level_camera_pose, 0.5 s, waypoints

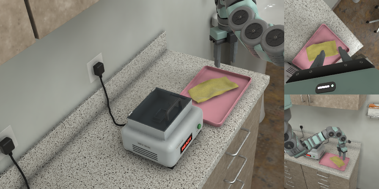R 235 825 1222, -1 100 1, 92 0 40, 55. Base. Camera 928, -5 62 79, 100 9 0
R559706555499600501592500540055 B500500500

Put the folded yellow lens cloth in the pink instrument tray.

R559704555500600500592500540055
